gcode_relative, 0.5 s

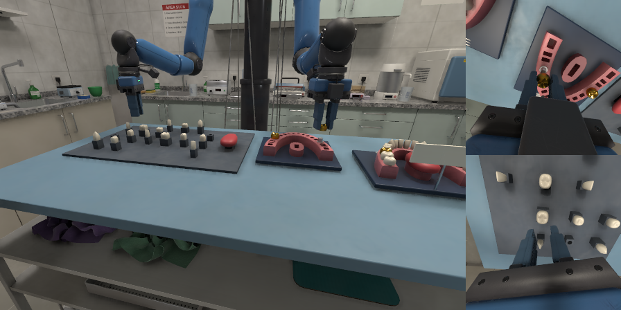R 482 -349 997, 0 1 -100, 96 27 0, 27. L 523 278 997, 0 0 -100, 27 -96 0, 24. Base. Camera 1162 164 1151, -90 -21 -38, -23 97 0

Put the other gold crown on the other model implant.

T1 G91 G1 X-4.2 Y-44.3 Z0.1 A-0.3 B0.1 C-13.5 S26.6
T2 G91 G1 X0.0 Y0.0 Z0.0 A0.0 B0.0 C0.0 S0.7
